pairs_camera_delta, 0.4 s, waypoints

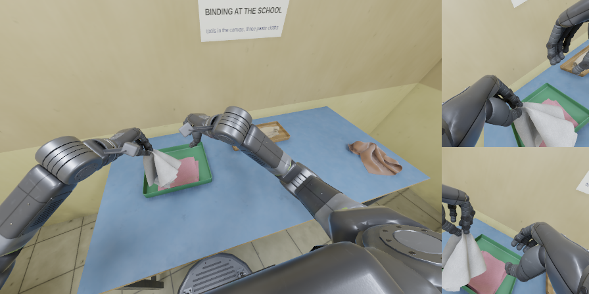R -108 -30 518, -43 53 74, -39 -84 38, 34, tips 15 22 124, 21 71 125, 4 72 125, -13 72 122, -28 74 109. L -244 11 506, 17 42 89, 7 90 -44, 1, tips 13 -39 124, 21 -52 126, 4 -57 124, -12 -59 121, -27 -49 109. Base. Camera 672, 0 -69 -72

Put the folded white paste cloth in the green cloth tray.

R: position x=+5 y=+9 z=+0 rotation rx=-2.3 ry=-0.6 rz=+4.0 grip=+18 thumb thumb_x=+0 thumb_y=-10 thumb_z=+0 index index_x=+0 index_y=+10 index_z=+0 middle middle_x=+0 middle_y=+10 middle_z=+0 ring ring_x=+0 ring_y=+10 ring_z=+0 little little_x=+0 little_y=+10 little_z=+0 | L: position x=+0 y=+0 z=+0 grip=-1 thumb thumb_x=+5 thumb_y=-17 thumb_z=-6 index index_x=+0 index_y=+14 index_z=-6 middle middle_x=+0 middle_y=+2 middle_z=-1 ring ring_x=+0 ring_y=+0 ring_z=+0 little little_x=+0 little_y=+0 little_z=+0 | base forward=+0 left=+0 turn_left=+0.0
